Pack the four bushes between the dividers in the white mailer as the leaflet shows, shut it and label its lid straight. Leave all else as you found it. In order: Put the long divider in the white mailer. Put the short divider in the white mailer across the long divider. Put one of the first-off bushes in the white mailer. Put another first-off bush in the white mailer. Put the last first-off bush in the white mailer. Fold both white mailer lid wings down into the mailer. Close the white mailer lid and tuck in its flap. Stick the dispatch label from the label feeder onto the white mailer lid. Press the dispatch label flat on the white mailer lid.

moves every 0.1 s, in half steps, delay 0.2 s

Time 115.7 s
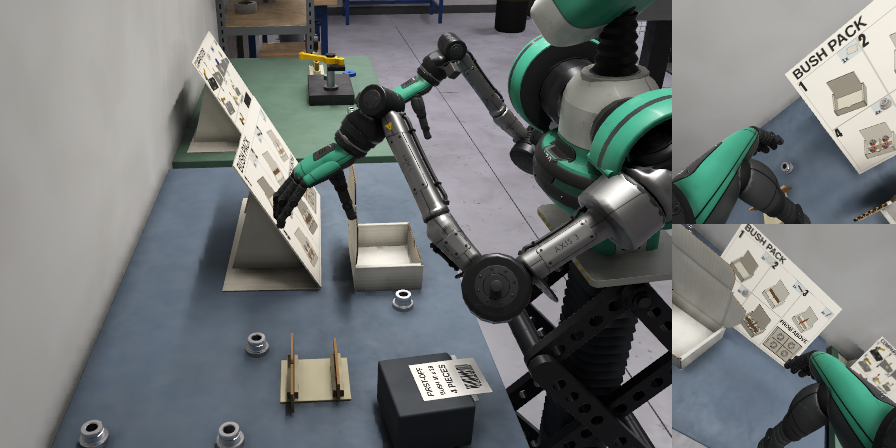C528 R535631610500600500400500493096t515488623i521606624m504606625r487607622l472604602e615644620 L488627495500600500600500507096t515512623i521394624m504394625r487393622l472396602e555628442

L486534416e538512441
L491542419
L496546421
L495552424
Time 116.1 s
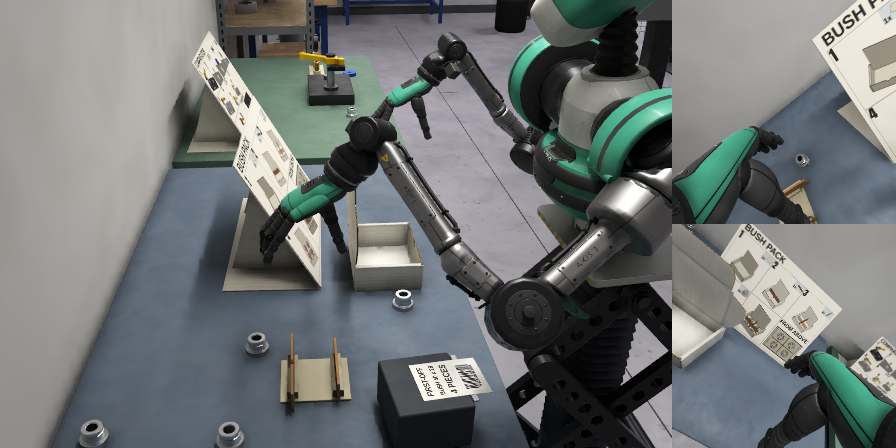C528 R535631610500600500400500493096t515488623i521606624m504606625r487607622l472604602e615644620 L485634478500600500600500506096t515512623i521394624m504394625r487393622l472396602e563631431

L492554427
L489554429
L490550431
L493542437
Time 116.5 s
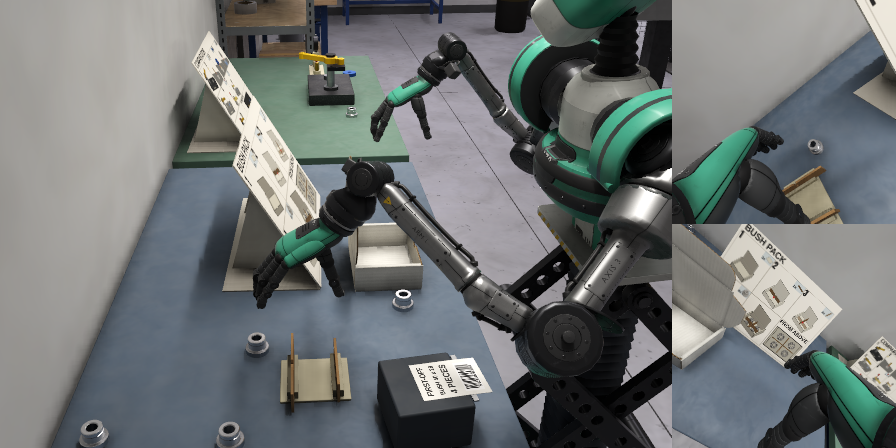C528 R535631610500600500400500493096t515488623i521606624m504606625r487607622l472604602e615644620 L483645462500600500600500506096t515512623i521394624m504394625r487393622l472396602e572634423

L494536445
L493528459
L493520472
L497510484500500500500
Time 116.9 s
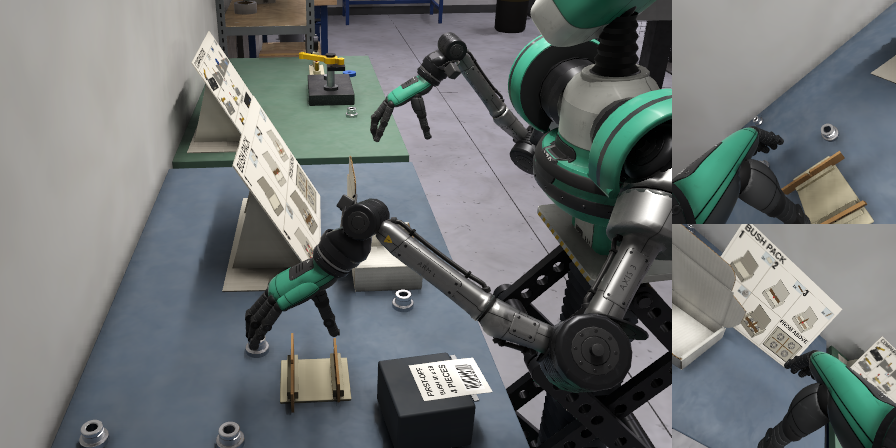C528 R535631610500600500400500493096t515488623i521606624m504606625r487607622l472604602e615644620 L482652452500600500600500506096t515512623i521394624m504394625r487393622l472396602e577635419

hold
hold
hold
hold
hold
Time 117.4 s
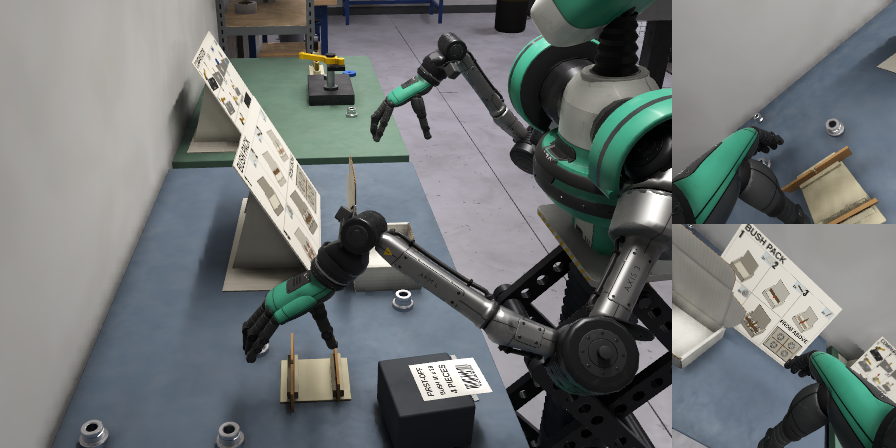C528 R535631610500600500400500493096t515488623i521606624m504606625r487607622l472604602e615644620 L481654449500600500600500506096t515512623i521394624m504394625r487393622l472396602e579635417

L500498503
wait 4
Li501500500r500508501l500501501
Li502500500m501500500r500538496l502520507
Li502500500m502500500r502563471l505552498
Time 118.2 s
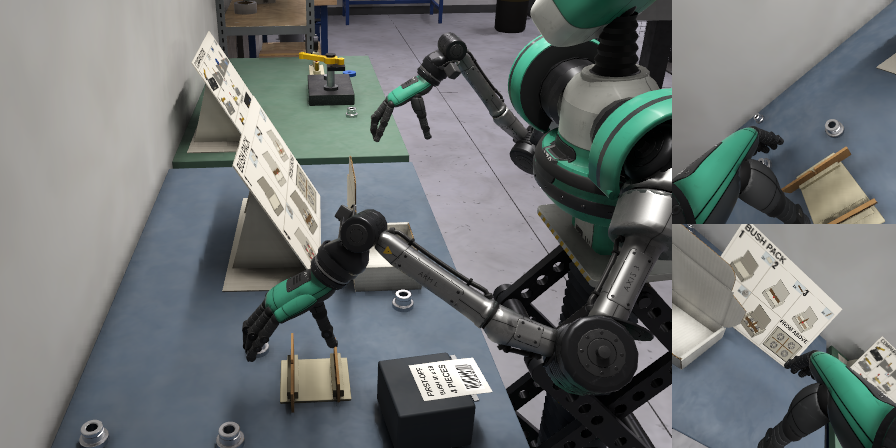C528 R535631610500600500400500493096t515488623i521606624m504606625r487607622l472604602e615644620 L481654450500600500600500506096t515512623i521394624m504394625r487393622l472396602e578635418

Lr502553450l507562471
Lr502526452l505541452
Lr501504473l502514462
Ll500500483
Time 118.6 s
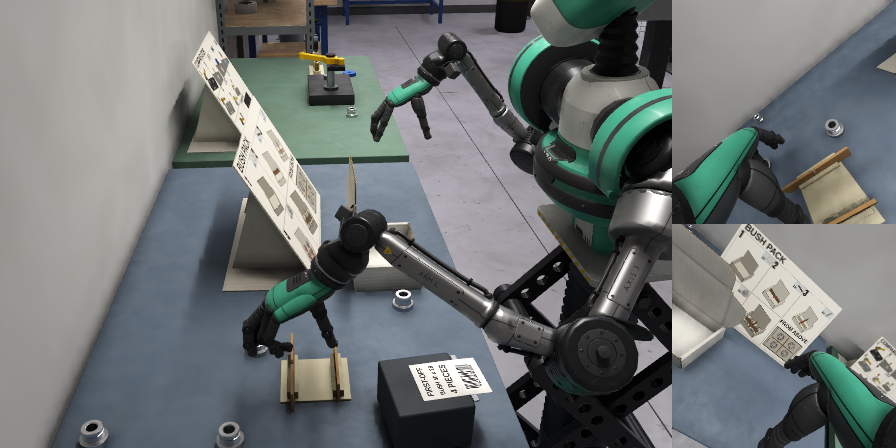C528 R535631610500600500400500493096t515488623i521606624m504606625r487607622l472604602e615644620 L481654450500600500600500506096t515512623i523394624m506394625r489459583l478458589e578635418

hold
L500504500t500495501i501509501m500506500r500500499l501499498
L499510498t500489501i501514501m500511500r500500499
L499518498t500488501i500514500m500512500
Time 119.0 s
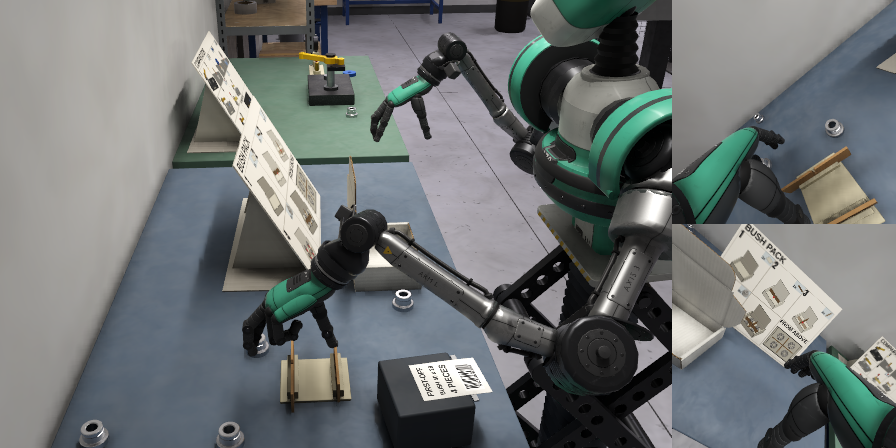C528 R535631610500600500400500493096t515488623i521606624m504606625r487607622l472604602e615644620 L481654450500600500600500506096t515512623i523395624m506394625r490460567l478462561e579635418

L500524500t500487500i500511500m500512500l500500499
L498528501t500488500i500512500m500512500
L498528501t500487500i500513500m500512500
L498526501t500487500i500512500m500512500
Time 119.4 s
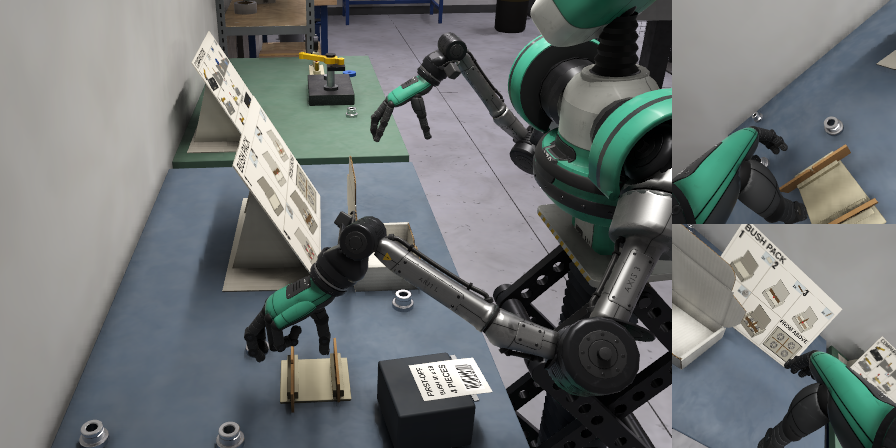C528 R535631610500600500400500493096t515488623i521606624m504606625r487607622l472604602e615644620 L481657449500600500600500506075t515499624i524411625m506407625r490460566l479461560e579636418

L501526502t500489500i500512500m500512500
L501526502t500490500i500505500m500512500
L501528502t500491500i500505500m500505500
L500526500t500498500m500505500
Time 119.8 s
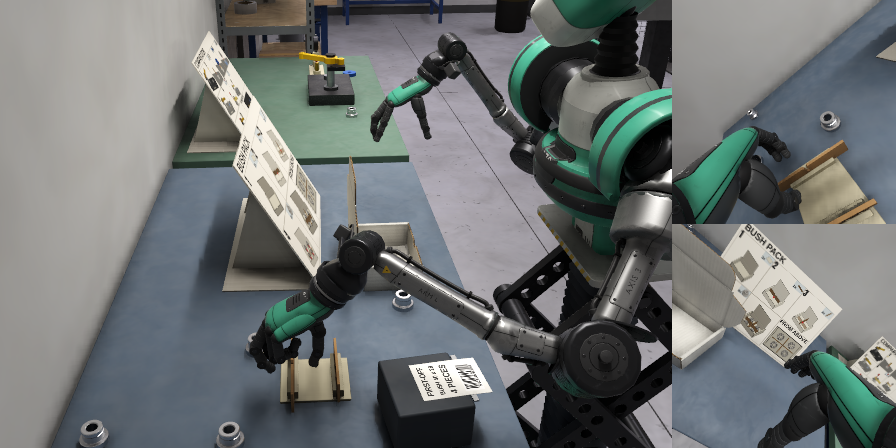C528 R535631610500600500400500493096t515488623i521606624m504606625r487607622l472604602e615644620 L481664450500600500600500506040t515482624i524428625m506425625r490460566l479461560e581638419

L497522500t500497500
L497514500t500496499i500503499m500504499
Lt500499500i500501500m501501500
Lt500497500i500502500m500502500
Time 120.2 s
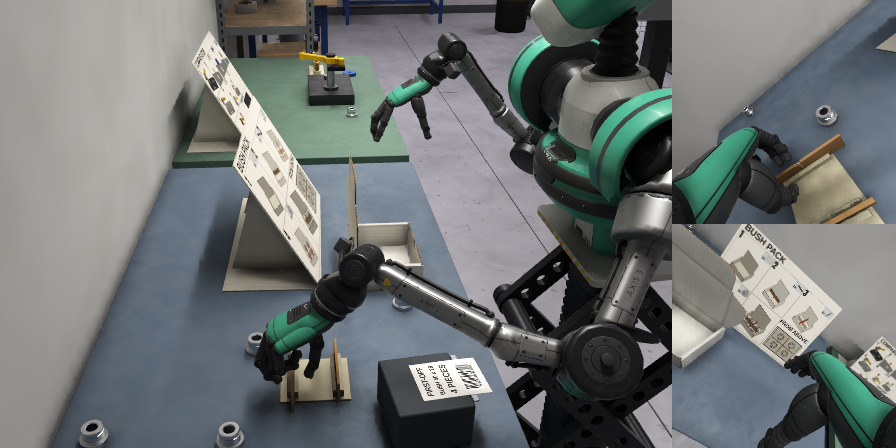C528 R535631610500600500400500493096t515488623i521606624m504606625r487607622l472604602e615644620 L481669450500600500600500506030t515476624i524432625m506431625r490460566l479461560e582639419

Lt500493499i499504500m500504499r500500497l500499498
Lt500500501i500499500m500499500r500501500l501500500
Lt500497500i500504500m500504500r500500501l500500501
Lt500497501
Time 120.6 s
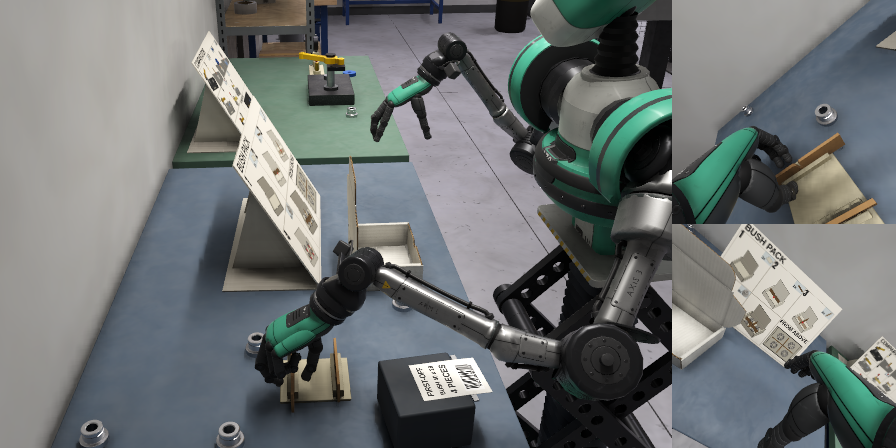C528 R535631610500600500400500493096t515488623i521606624m504606625r487607622l472604602e615644620 L481669450500600500600500506021t515471624i523435625m506434625r490460565l479461558e582639419

Lt500495500
Lt500495500i500505500m500505500
Lt500495499
Lt500495500i500505500m500504500
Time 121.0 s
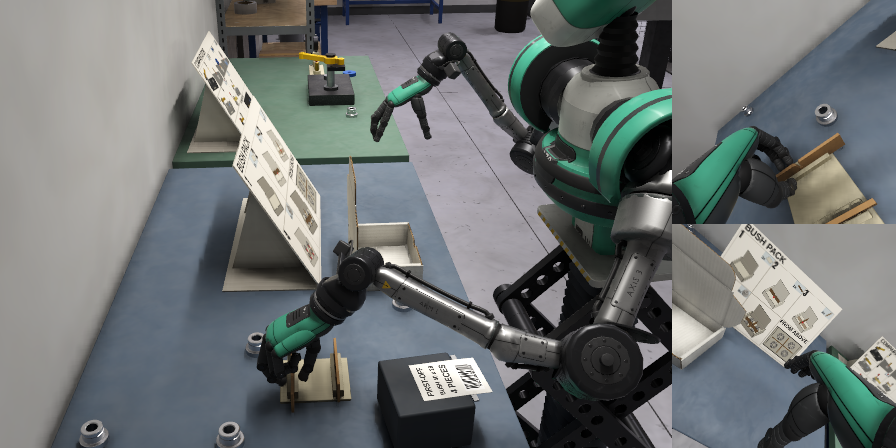C528 R535631610500600500400500493096t515488623i521606624m504606625r487607622l472604602e615644620 L481669450500600500600500506015t515468625i524438625m506437625r490460566l478461560e582639419

Lt500496500i500505500m500505500
Lt500496500i500505500
Lt500496500i500505500m500505500
Lm500505500
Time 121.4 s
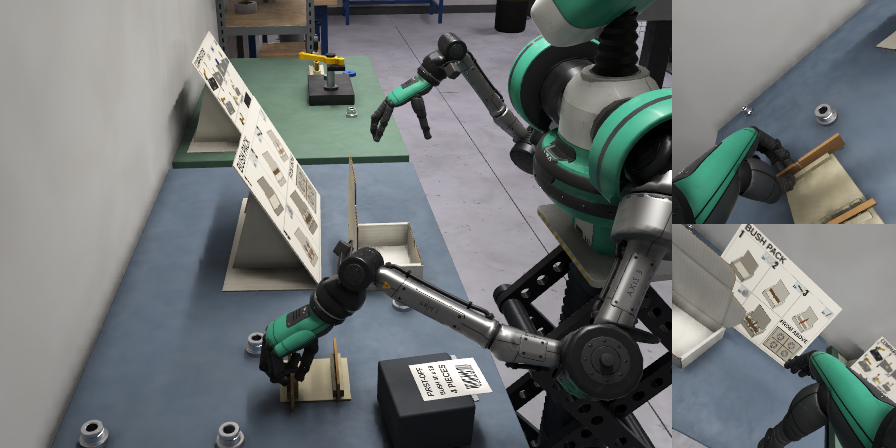C528 R535631610500600500400500493096t515488623i521606624m504606625r487607622l472604602e615644620 L481669450500600500600500506004t515463624i524444625m506443625r490460566l478461560e582639419

Lt500499500i500502500m500501500
Lt500493497i499503498m500502498r500500499l501500499
Lt501487495i498506497m500504497r500500497l501500497
Lt501484494i498507497m500506497
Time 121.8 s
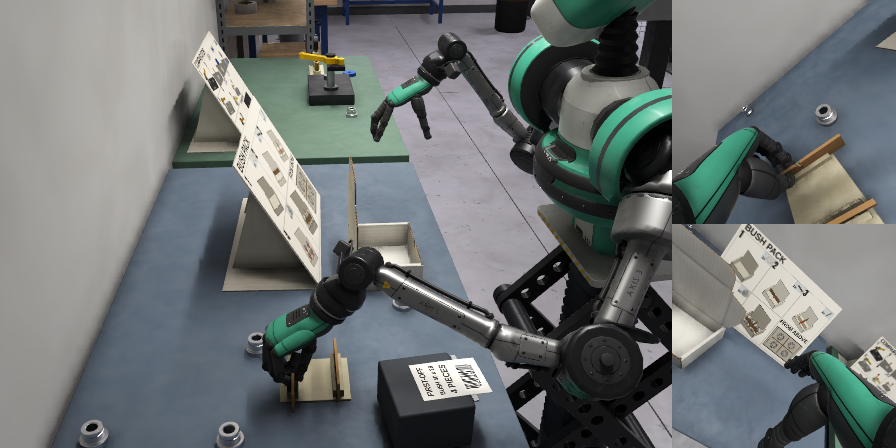C528 R535631610500600500400500493096t515488623i521606624m504606625r487607622l472604602e615644620 L481669450500600500600500506001t515462625i524446626m506446626r490460566l478461560e582639419

Lt501486495r500500497l501500497
L502494499i498508497m499506497r500500497l501500497
L502482499r500500497
L503466497r500500497l500500498
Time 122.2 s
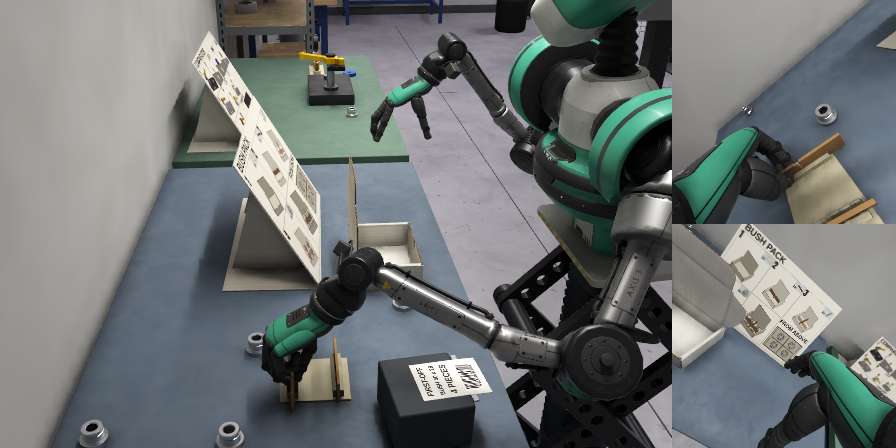C528 R535631610500600500400500493096t515488623i521606624m504606625r487607622l472604602e615644620 L481669450500600500600500506000t515460624i524446626m507446625r490460563l479461557e582639419

L503452497r500500497l500500498
L506446501
L511448504r500499498l500499498
L527456517
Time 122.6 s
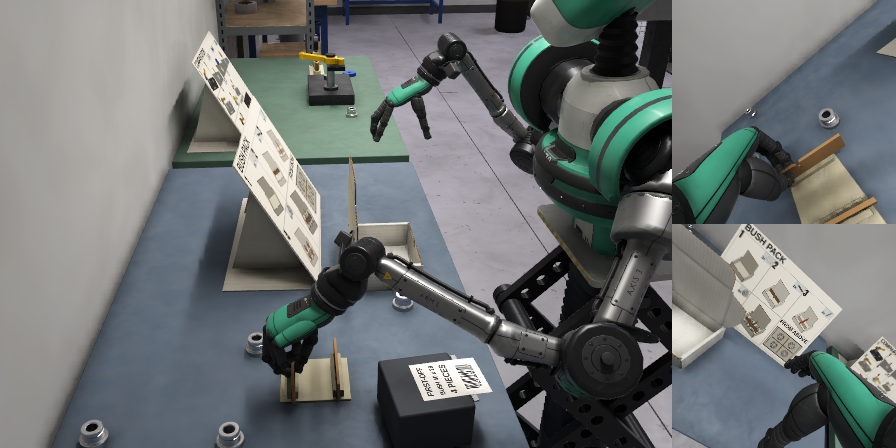C528 R535631610500600500400500493096t515488623i521606624m504606625r487607622l472604602e615644620 L481662449500600500600500506000t515460624i523446625m506446625r490460559l479461554e581637418

L545464530
L566472544r499499499l500499499e524502486
L582476554
L592478560502500499500
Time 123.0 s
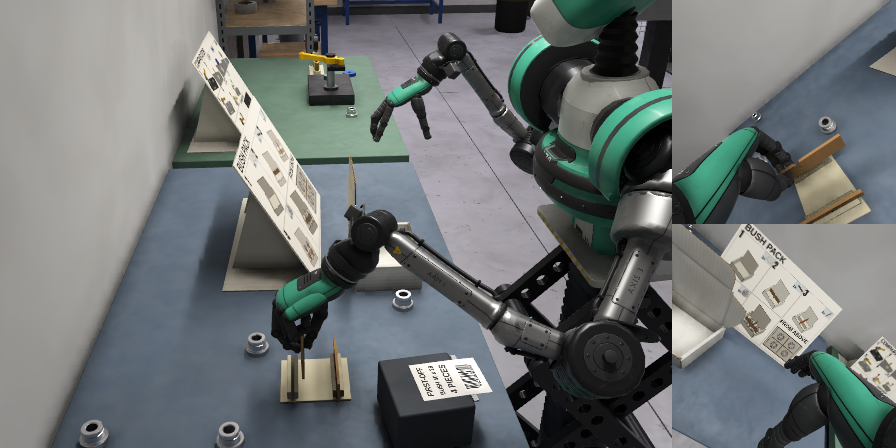C528 R535631610500600500400500493096t515488623i521606624m504606625r487607622l472604602e615644620 L488653454499600500600501506000t515460624i523446625m506446625r490459558l479460552e583637416

L593476561r500499499l500499499
L588478565
L582484576
L571488584
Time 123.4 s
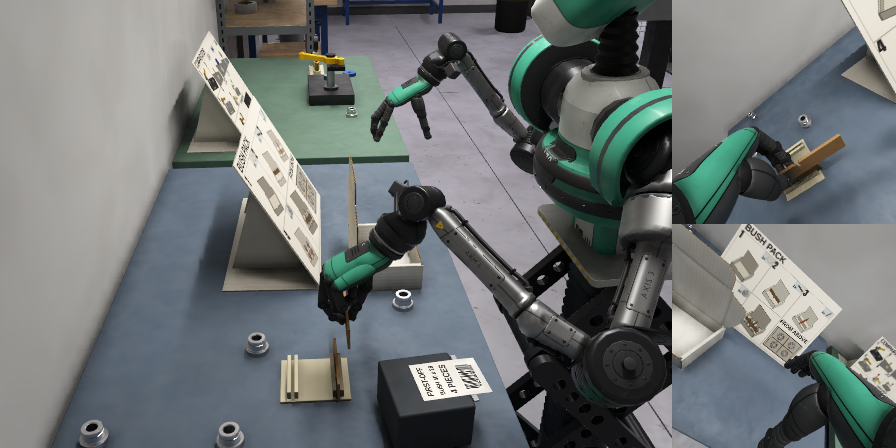C528 R535631610500600500400500493096t515488623i521606624m504606625r487607622l472604602e615644620 L506648466499600500600501506000t515460624i523446625m506446625r490458557l478458551e588639415

L561488592
L548490598
L539496605
L530502607
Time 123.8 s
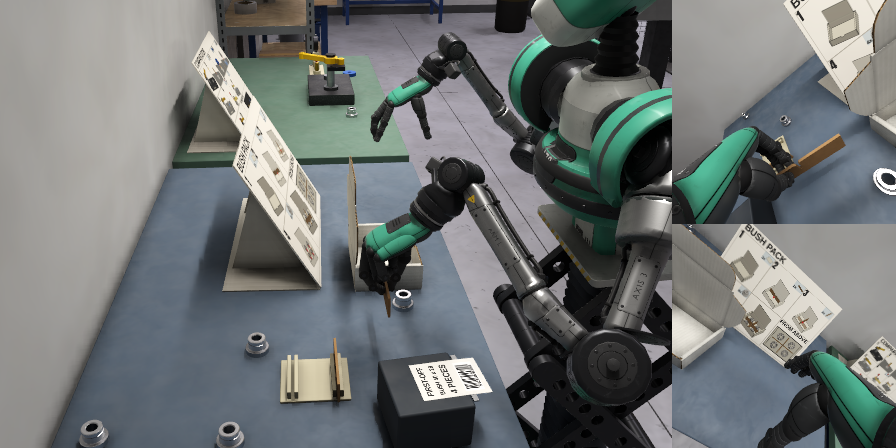C528 R535631610500600500400500493096t515488623i521606624m504606625r487607622l472604602e615644620 L519646480499600501600501507000t515460624i523446625m506446625r490458556l478458551e585642421

L522504610e445504578
L514504607e431480561
L503508603e430468554
L495514596
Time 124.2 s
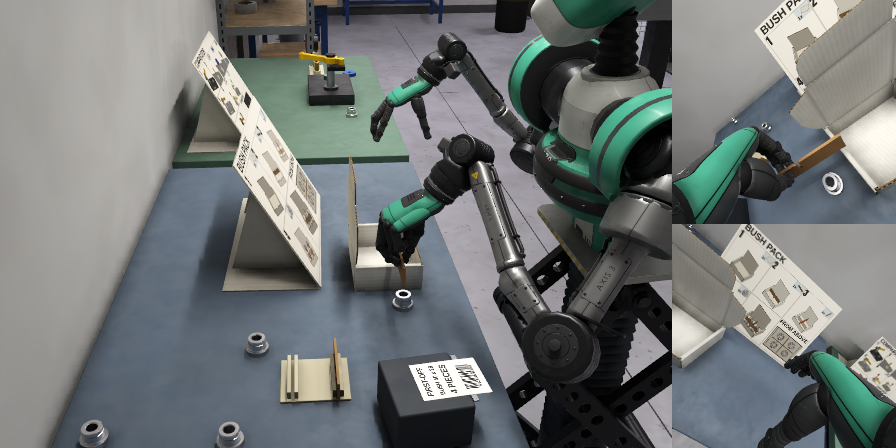C528 R535631610500600500400500493096t515488623i521606624m504606625r487607622l472604602e615644620 L526646502500600500600500506000t515460624i523446625m506446625r490458556l478458551e575645437

L489518594e458478562
L488520587e455468549
L485520577e457462540
L487520560
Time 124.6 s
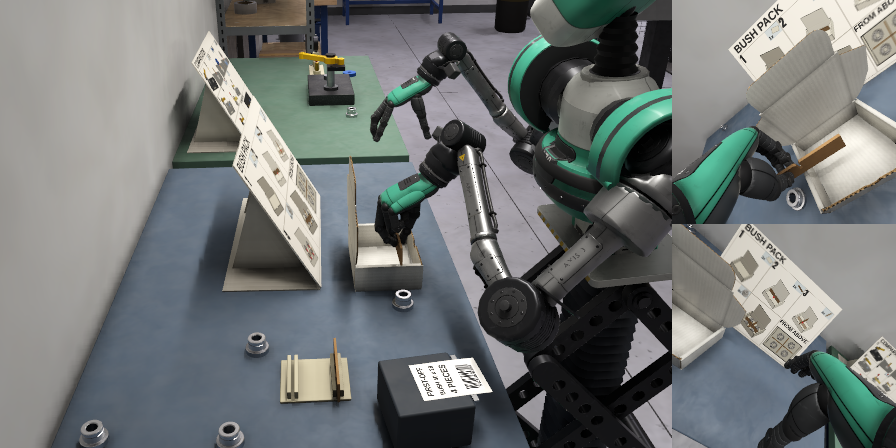C528 R535631610500600500400500493096t515488623i521606624m504606625r487607622l472604602e615644620 L526649523500600500600500506000t515460624i523446625m506446625r490458556l478458551e563640449

L488516546
L493510529
hold
L498500501
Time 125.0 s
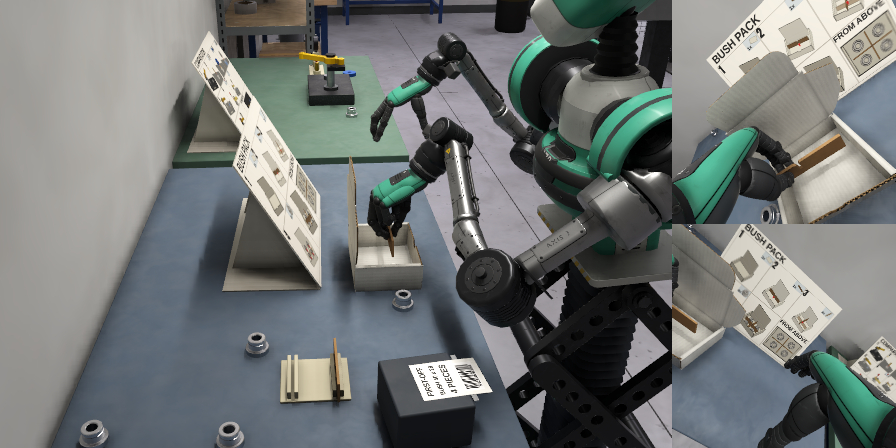C528 R535631610500600500400500493096t515488623i521606624m504606625r487607622l472604602e615644620 L523653536500600500600500506000t515460624i523446625m506446625r490458556l478458551e557635458

hold
hold
hold
L499508498
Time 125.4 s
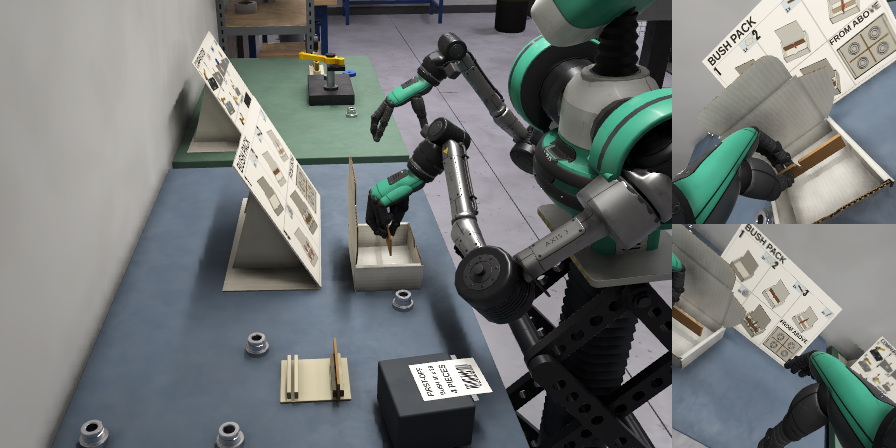C528 R535631610500600500400500493096t515488623i521606624m504606625r487607622l472604602e615644620 L522653538500600500600500506000t515460624i523446625m506446625r490458556l478458551e557635459

L496520498500498500500
L493530498
L493534498500498500500
L496534498
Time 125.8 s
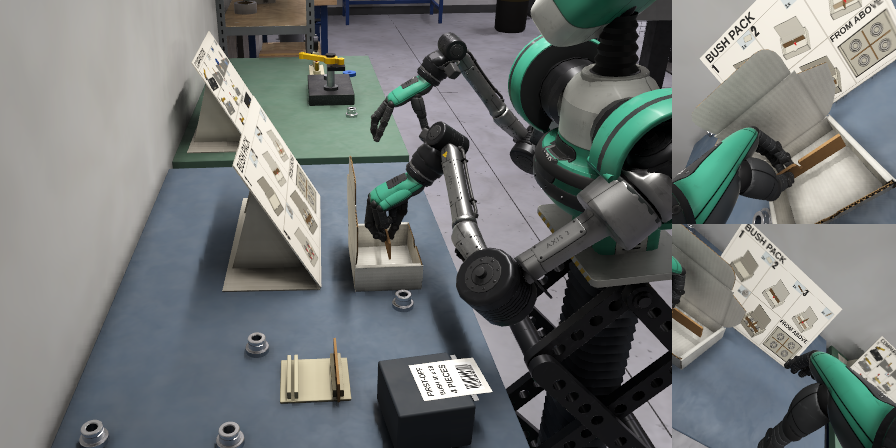C528 R535631610500600500400500493096t515488623i521606624m504606625r487607622l472604602e615644620 L522657537500600501600500507000t515460624i523446625m506446625r490458556l478458551e558636458

L500530500501498502500e505504493
L498528501
L498528501
L499524498
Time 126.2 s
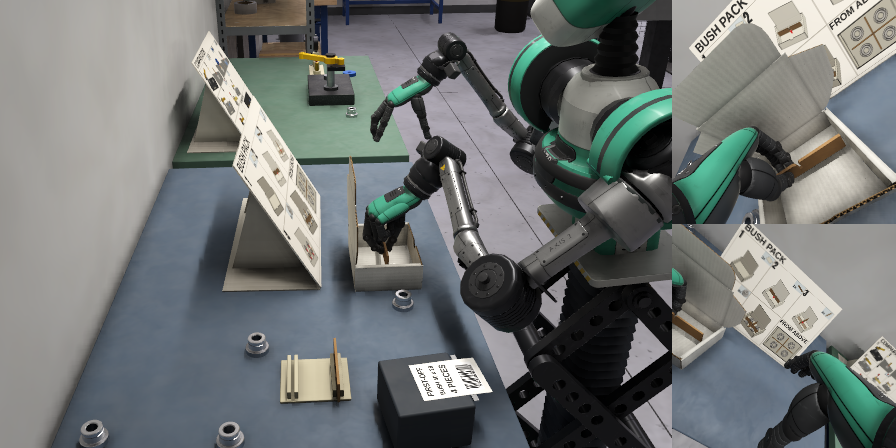C528 R535631610500600500400500493096t515488623i521606624m504606625r487607622l472604602e615644620 L521663537499600501600501508000t515460624i523446625m506446625r490458556l478458551e559637457

L502518499
L500510500
hold
hold
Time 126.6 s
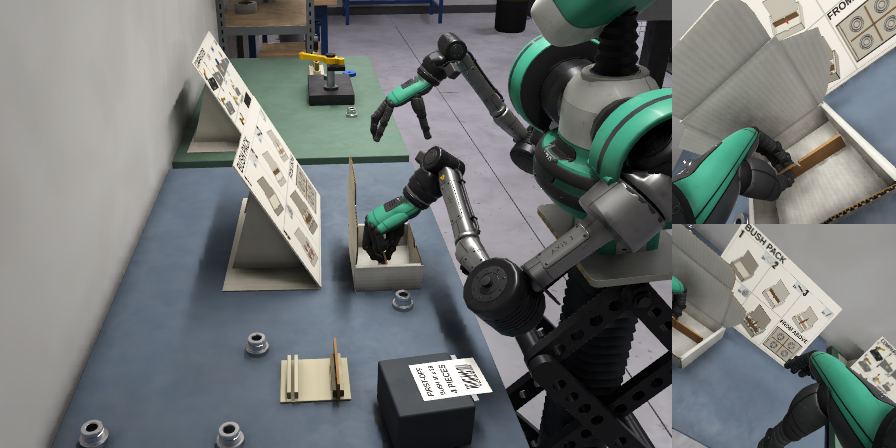C528 R535631610500600500400500493096t515488623i521606624m504606625r487607622l472604602e615644620 L521668537500600501600500508000t515460624i523446625m506446625r490458556l478458551e561639456

hold
L502502499
L502506499
L502510499499500498500
L502510499
L503508500
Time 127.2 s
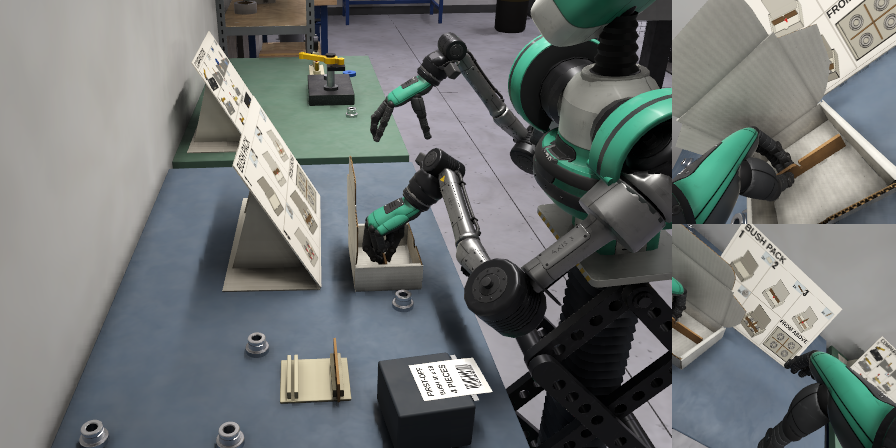C528 R535631610500600500400500493096t515488623i521606624m504606625r487607622l472604602e615644620 L521668537499600501600500508000t515460624i523446625m506446625r490458556l478458551e561639456

L502506499
L500504500
hold
hold
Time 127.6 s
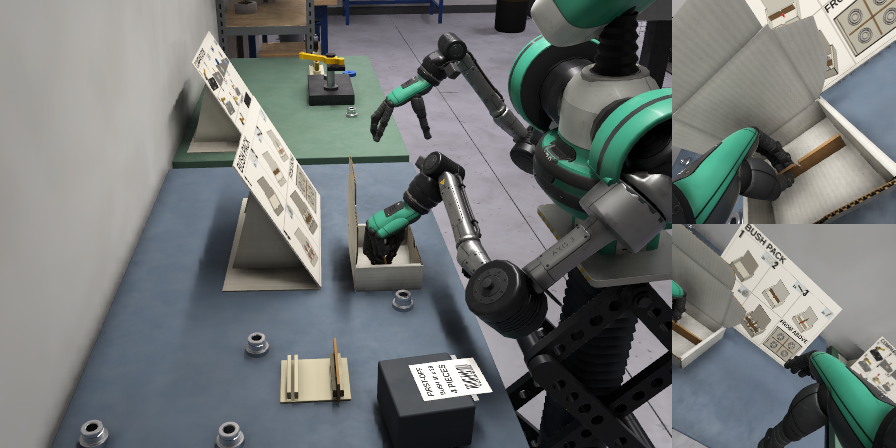C528 R535631610500600500400500493096t515488623i521606624m504606625r487607622l472604602e615644620 L521670537500600500600500508000t515460624i523447625m506446625r490458556l478458551e561639456

L502504499
hold
L500506500
L500508500
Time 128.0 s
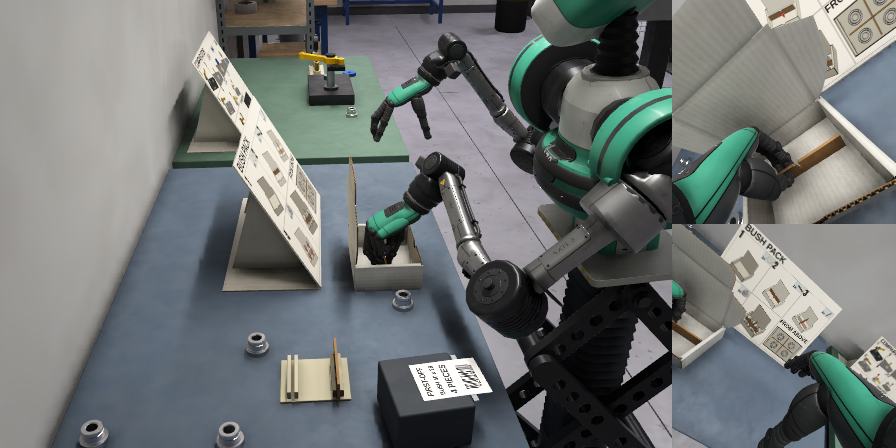C528 R535631610500600500400500493096t515488623i521606624m504606625r487607622l472604602e615644620 L521670537500600501600500508000t515460624i523447625m506446625r490458556l478458551e561639456

L500508500
hold
Lt503486495i499506498r500499499
hold
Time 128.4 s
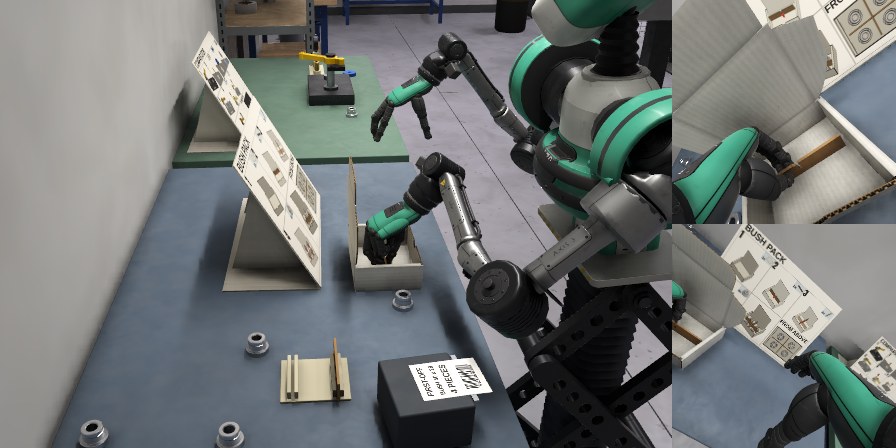C528 R535631610500600500400500493096t515488623i521606624m504606625r487607622l472604602e615644620 L521670537500600501600500508000t515460624i523447625m506446625r490458556l478458551e561639456

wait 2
L500504500
hold
L501502502
hold
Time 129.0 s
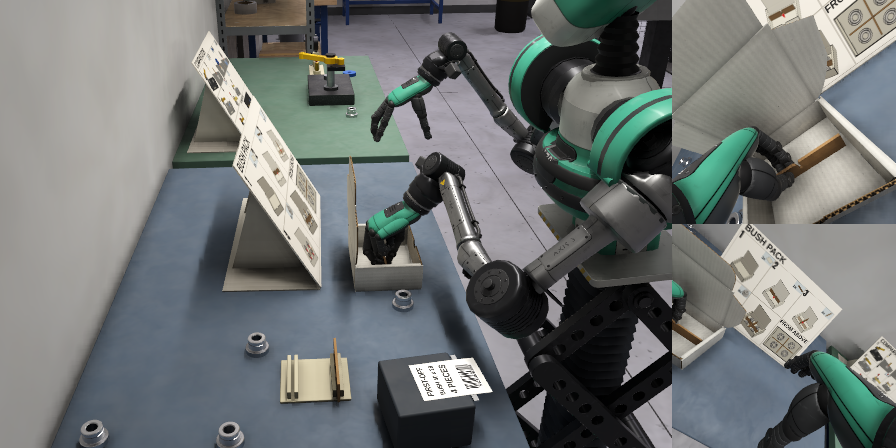C528 R535631610500600500400500493096t515488623i521606624m504606625r487607622l472604602e615644620 L521670537500600501600500508000t515460624i524447625m506446625r490457556l478458551e561639456

hold
hold
Lt501493498i499504499m500503499
Lt501500500i500501500m500501500
Lt500501500i500499500m500499500
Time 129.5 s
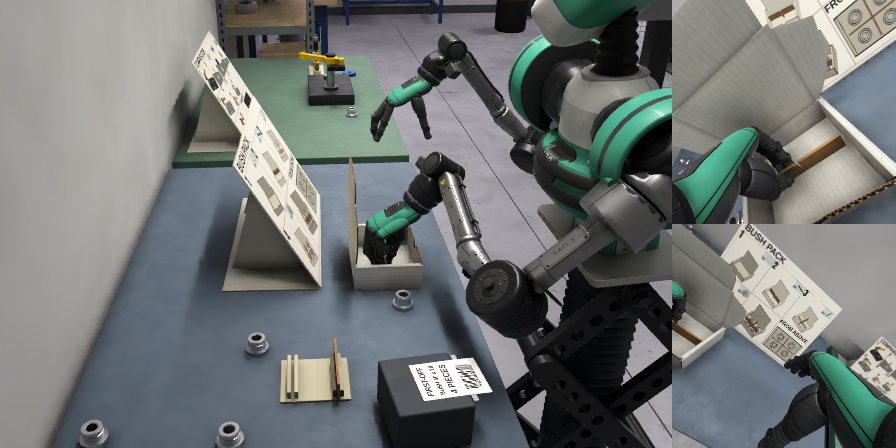C528 R535631610500600500400500493096t515488623i521606624m504606625r487607622l472604602e615644620 L521670537500600500600500508000t515461624i524446626m506446625r490457556l478458551e561639456

Lt500501500i500498500m500498500
Lt500501500i500497500m500497500
Lt500502500i500497500m500497500
Lt500507500i500493500m500494500r500501504l500501503
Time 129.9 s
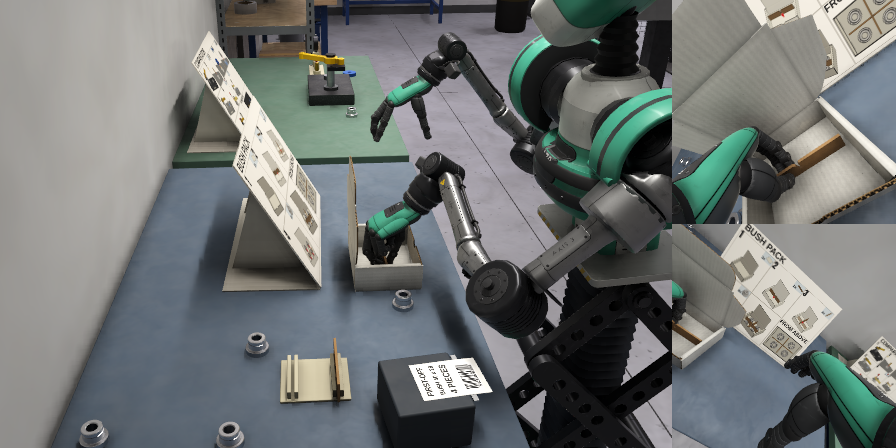C528 R535631610500600500400500493096t515488623i521606624m504606625r487607622l472604602e615644620 L521670537500600500600500508003t515463625i524444626m506444625r490457556l478458551e561640456

Lt500506500
Lm500496500r500502507l501502506
Lr500501504l500501503
Lr500500504l500500503
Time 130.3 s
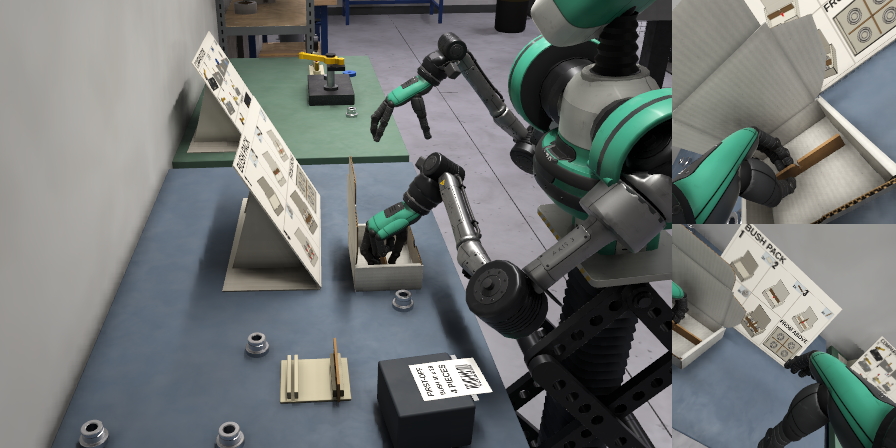C528 R535631610500600500400500493096t515488623i521606624m504606625r487607622l472604602e615644620 L521670537500600500600500508016t515469625i524438626m506438625r490459560l478459554e561640456

Lr500500502l500500502
Lr500500502
Lr500501502l501501502
Ll501501502
hold
Lr500500501
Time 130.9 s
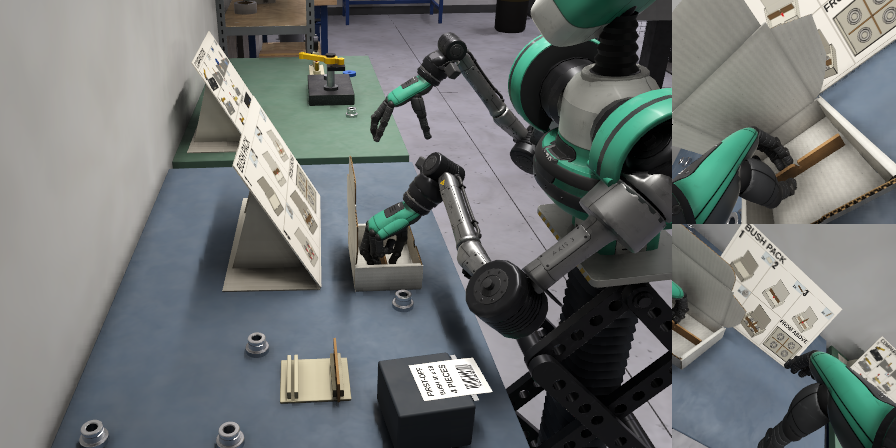C528 R535631610500600500400500493096t515488623i521606624m504606625r487607622l472604602e615644620 L521670537500600500600500508016t515469624i524437626m506438625r490460565l479461559e561640456

L502494499
L502484499
L500472500
L500466500
L499464498
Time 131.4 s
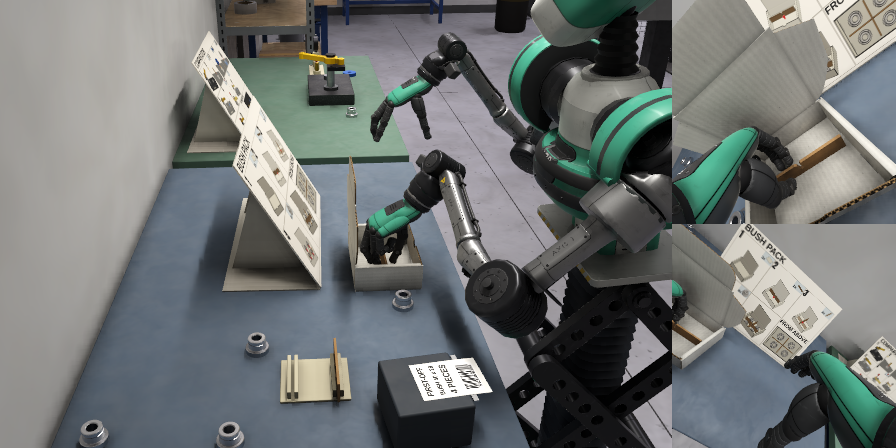C528 R535631610500600500400500493096t515488623i521606624m504606625r487607622l472604602e615644620 L521667537500600500600500508016t515469624i524437626m506438625r490460566l479461560e561639457

L499464498
L501464492e486486499
L503468482
L507470464
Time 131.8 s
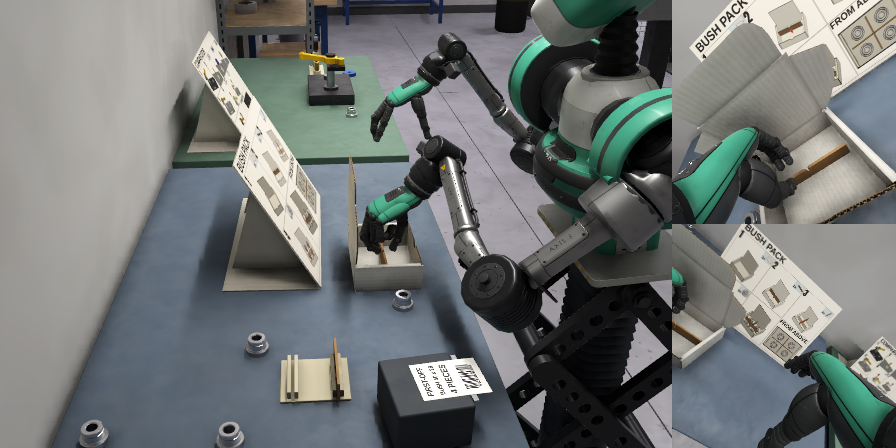C528 R535631610500600500400500493096t515488623i521606624m504606625r487607622l472604602e615644620 L521661537500600500600500508016t515469624i524437626m506438625r490460566l479461560e560638457

L512470442
L516470421
L515468408
L508468401e522486413
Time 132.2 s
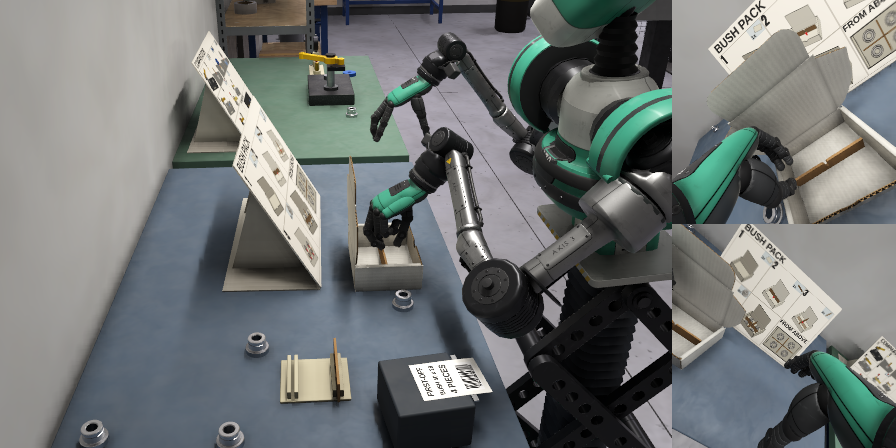C528 R535631611500600500400500493096t515488623i521606624m504606625r487607622l472604602e615644620 L523655528500600501600500508016t515469624i524437626m506438625r490460566l479461560e559636452

L495472396499502498500
L481482397
L470492399
L459500402
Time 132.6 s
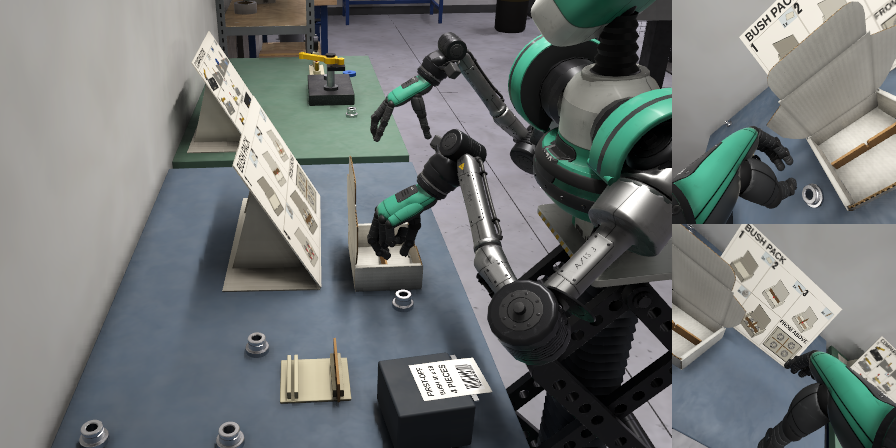C528 R535631610500600500400500493096t515488623i521606624m504606625r487607622l472604602e615644620 L524649508500600501600500507016t515469624i524437626m506438625r490460566l479461560e564634434

L456506404498502501500
L457510409
L459514417e543470442
L458520423
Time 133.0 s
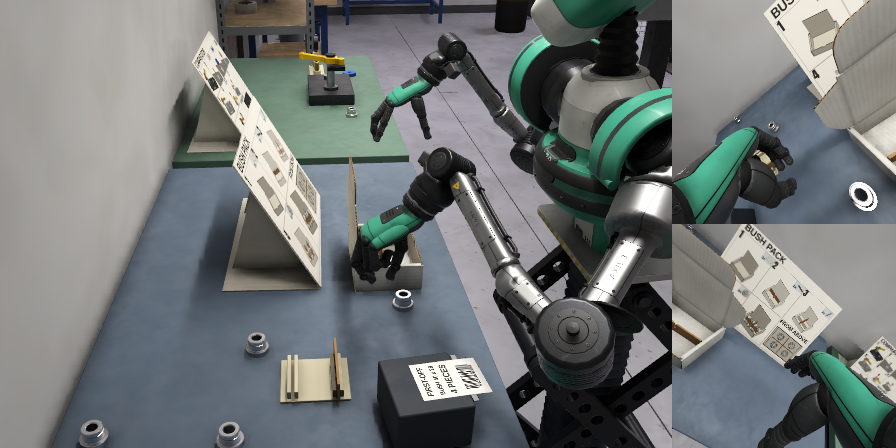C528 R535631610500600500400500493096t515488623i521606624m504606625r487607622l472604602e615644620 L515649488500600500600500506016t515469624i524437626m506438625r490460566l479461560e573630417

L452528425
L450530432
L452526441
L461520455
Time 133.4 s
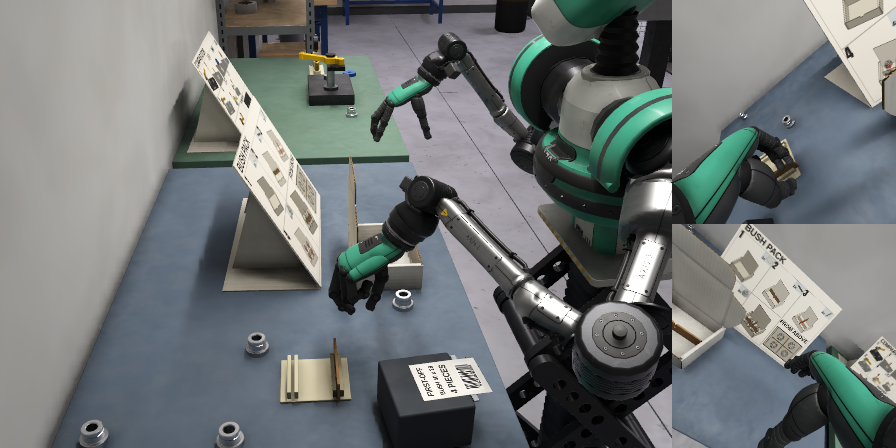C528 R535631610500600500400500493096t515488623i521606624m504606625r487607622l472604602e615644620 L505654470500600500600500506016t515469624i524437626m506438625r490460566l479461560e582624406

L471514467
L482508481
L492502491
hold
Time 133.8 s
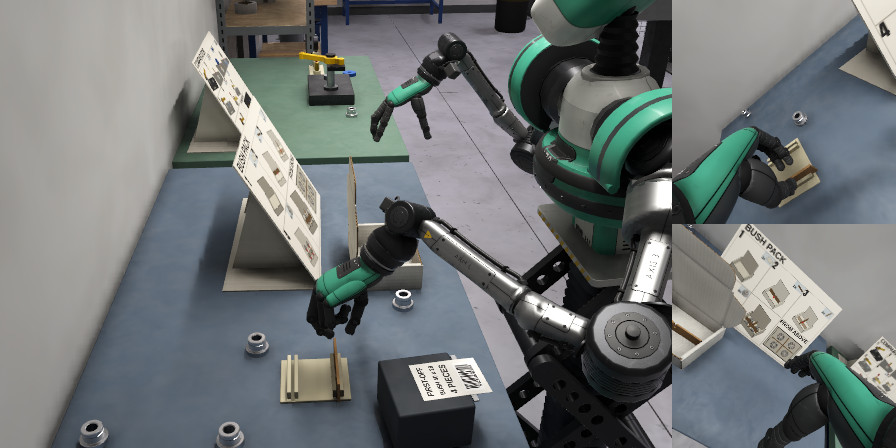C528 R535631610500600500400500493096t515488623i521606624m504606625r487607622l472604602e615644620 L498658463500600500600500506016t515469624i524437626m506438625r490460566l479461560e584623405

hold
hold
L500510500t500503500i500497500m500497501
L501520502
L500528503t500502500m500498500
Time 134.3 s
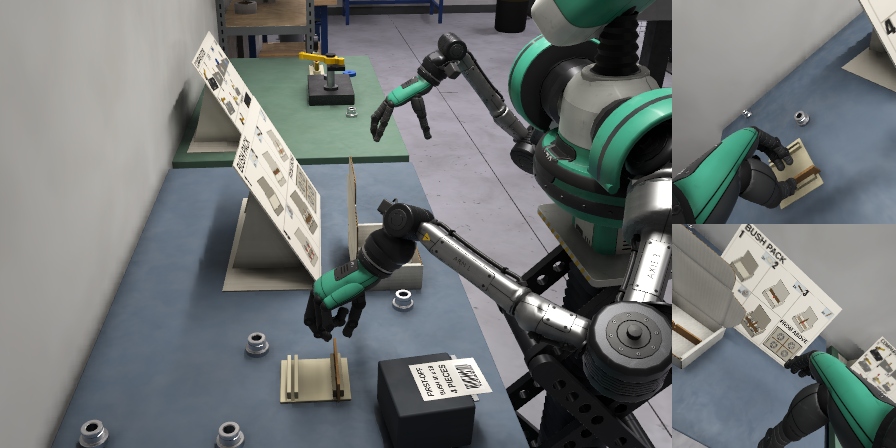C528 R535631610500600500400500493096t515488623i521606624m504606625r487607622l472604602e615644620 L498658462500600500600500506017t515469624i524437626m506437625r490460566l479461560e584623405

L498530501
L498532501
L500528500
L500524500
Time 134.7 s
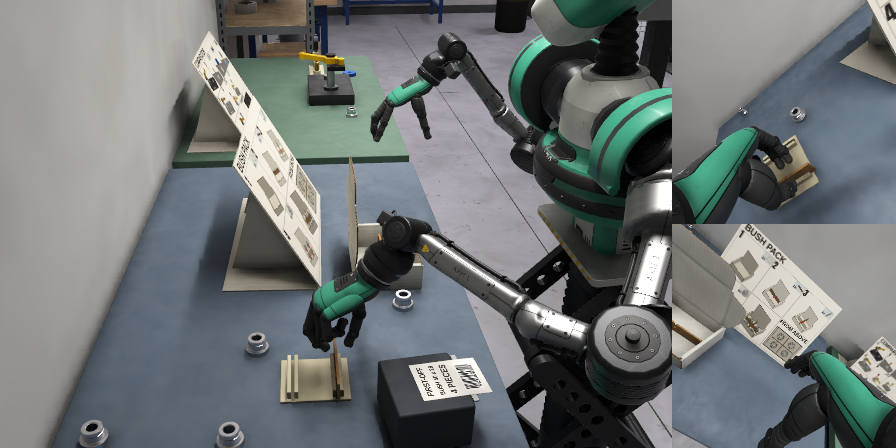C528 R535631610500600500400500493096t515488623i521606624m504606625r487607622l472604602e615644620 L498665463500600500600500506022t515472624i524434626m506435625r490460566l479461560e585625406

L500522497
L502514499
hold
hold
